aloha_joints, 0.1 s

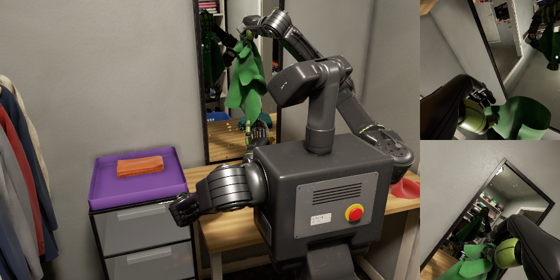R joints 113 4 -48 80 29 -95 46, 546 11 1442, 70 6 -71, 71 6 71, 0, tips 16 44 123, 21 58 126, 4 55 125, -13 51 122, -27 52 109. L joints 47 20 -70 96 -87 -43 -32, 556 -12 1125, 40 3 92, -62 75 25, 16, tips 15 -32 124, 21 -63 125, 4 -63 126, -12 -62 122, -28 -64 109. Torso joints 404. Base. Camera -603 381 1580, 90 -17 -40, -21 -98 -6
[0.828, 0.354, -1.214, 1.675, -1.522, -0.759, -0.560, 0.17, 0.015, -0.032, 0.124, 0.021, -0.063, 0.125, 0.004, -0.063, 0.126, -0.012, -0.062, 0.122, -0.028, -0.064, 0.109, 1.973, 0.076, -0.839, 1.394, 0.504, -1.650, 0.805, 0.00, 0.016, 0.044, 0.123, 0.021, 0.058, 0.126, 0.004, 0.055, 0.125, -0.013, 0.051, 0.122, -0.027, 0.052, 0.109, 0.404, 0.000, 0.000, 0.000]

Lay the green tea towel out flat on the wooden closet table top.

[0.828, 0.354, -1.214, 1.675, -1.522, -0.759, -0.560, 0.10, 0.015, -0.035, 0.124, 0.021, -0.058, 0.125, 0.004, -0.058, 0.125, -0.012, -0.058, 0.122, -0.028, -0.060, 0.109, 1.973, 0.076, -0.839, 1.394, 0.504, -1.650, 0.804, 0.00, 0.016, 0.055, 0.118, 0.020, 0.048, 0.122, 0.004, 0.051, 0.123, -0.013, 0.052, 0.122, -0.027, 0.052, 0.109, 0.404, 0.000, 0.000, 0.000]
